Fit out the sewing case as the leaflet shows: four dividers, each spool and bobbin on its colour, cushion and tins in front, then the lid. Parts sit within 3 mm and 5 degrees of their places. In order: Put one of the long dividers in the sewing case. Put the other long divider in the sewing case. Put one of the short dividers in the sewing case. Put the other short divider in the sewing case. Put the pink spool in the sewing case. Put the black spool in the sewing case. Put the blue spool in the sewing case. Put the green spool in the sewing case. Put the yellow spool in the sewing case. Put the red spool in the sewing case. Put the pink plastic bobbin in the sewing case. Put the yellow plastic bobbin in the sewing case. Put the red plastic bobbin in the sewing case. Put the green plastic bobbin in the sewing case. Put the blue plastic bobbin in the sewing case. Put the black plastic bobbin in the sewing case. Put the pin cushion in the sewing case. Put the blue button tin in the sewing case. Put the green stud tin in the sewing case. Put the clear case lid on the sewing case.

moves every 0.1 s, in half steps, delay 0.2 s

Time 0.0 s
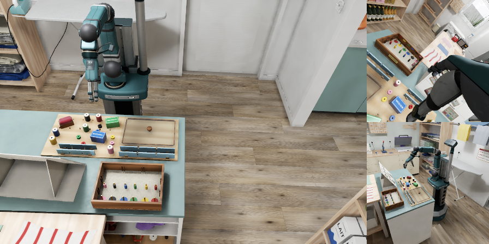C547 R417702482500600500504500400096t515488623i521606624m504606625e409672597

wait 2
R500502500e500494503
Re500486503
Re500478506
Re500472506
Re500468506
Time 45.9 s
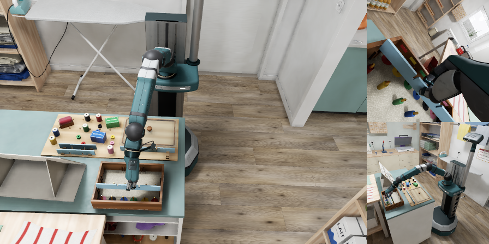C547 R459762400481598489507490401000t516539623i522551625m504551625e476686517

R500504500
R500502500500500500500
hold
hold
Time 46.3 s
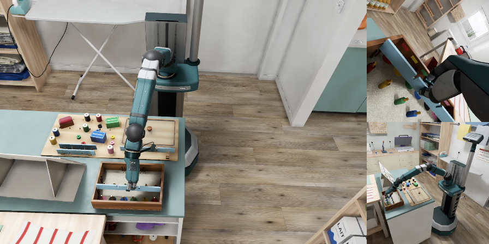C547 R459764400481597488507489401000t516539623i522551625m504551625e476686517

R500500500
R501504499
R501508499
R501508499
R500508500t506532483i498480489m501485490
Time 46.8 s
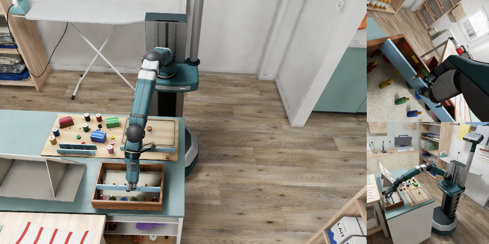C547 R459765399481597488507489401000t516539623i522551625m504551625e476686516

R500508500
hold
Ri499482490m500486491
hold
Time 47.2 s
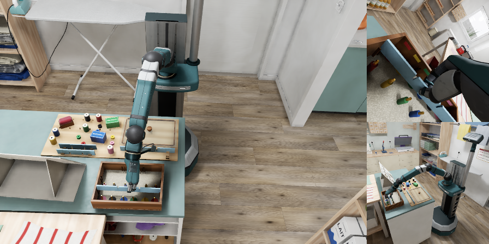C547 R459766399481597488507489401000t516539623i520551624m505550625e476687516

R501500499
hold
R501504499
R501506499
R501510499499502499500
R500508500
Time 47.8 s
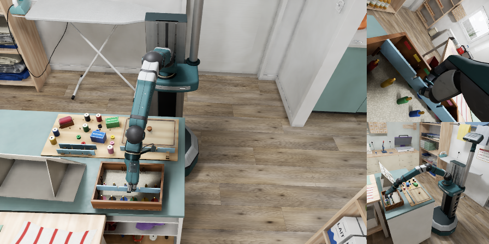C547 R459767399481598488507489401000t516539623i522551624m505551625e476687516

R500508500
R499508499
hold
hold
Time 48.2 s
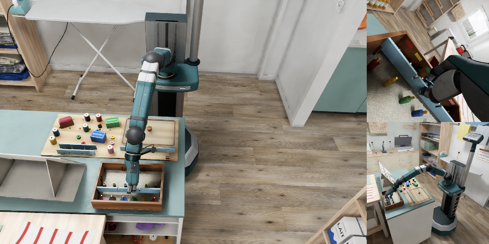C547 R459768399482598488506489401000t516539623i522551624m505551625e476688516

hold
R500502500
R500506500
R500508500500502500500
R500510500
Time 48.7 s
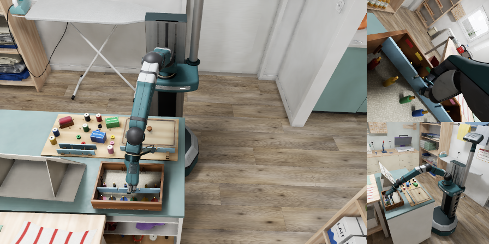C547 R459769399482598488506489401000t516539623i522551624m505551625e476688516

R500512500
R500512500500500500500
hold
hold
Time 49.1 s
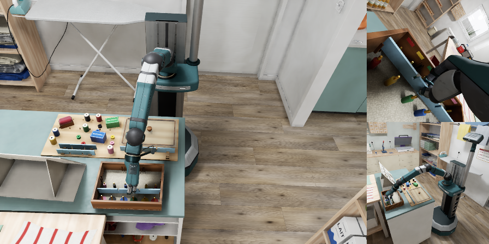C547 R459770400482598488505489401000t516539623i522551624m505551625e476689515

hold
R499506501
R499508501
R497510500500502500500
R497508500
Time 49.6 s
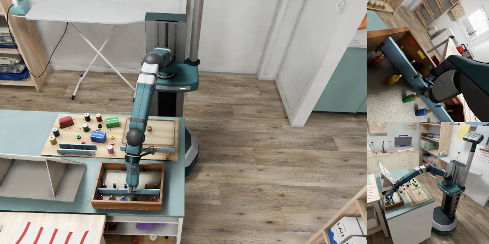C547 R459771400482598488506489401000t516539623i522551624m505551625e476689515

R497508500
R499508499500502500500
hold
hold
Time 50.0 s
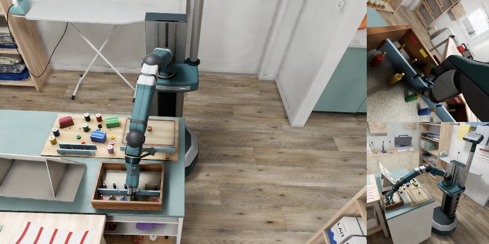C547 R459773399482598488505488401000t516539623i522551624m505551625e476690515

R499506501t503524489i498486493m500489494
Rt501509497i499495498m500496498
Rt500499500i500501500m500501500
Rt500497500i500503500m500503500
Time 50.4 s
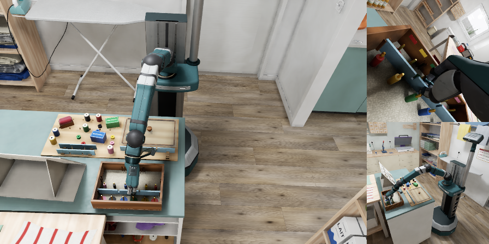C547 R459773400483598488505488401000t516539623i523551624m504551625e476690515

Rt500495500i500505500m501505500
R500502500t500494500i500507500m500509500
R500500500500500500500t499493501i499507501
Rt499494501i499504501m499504500
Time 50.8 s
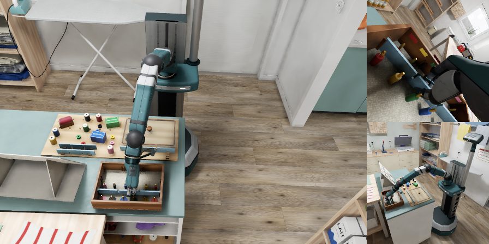C547 R459773400483598488504489401007t516535623i522557625m505557625e476690515

Rt500495501
Ri499503501
Ri500503501
Rt501500500
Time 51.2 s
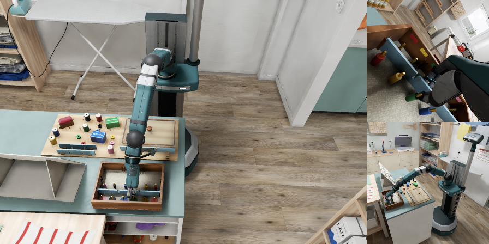C547 R459773400483598488505488401016t514529624i521559625m504561625e476690515

Rt501505499i500499499m500499499
Rt501510498i500496498m500497499
R500496500t502513497i500494498m500496499
R500492500
R500488500t500496502i500505502m500502501
R500486500t500494502i500507502
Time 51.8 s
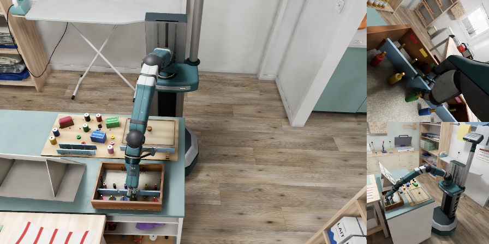C547 R459773400483598488505488401003t515538623i521555624m504558624e476689515

R501488499t499493502i500507502
R501492499t500497500i500502500
Rt500499500
R500498500t500501500
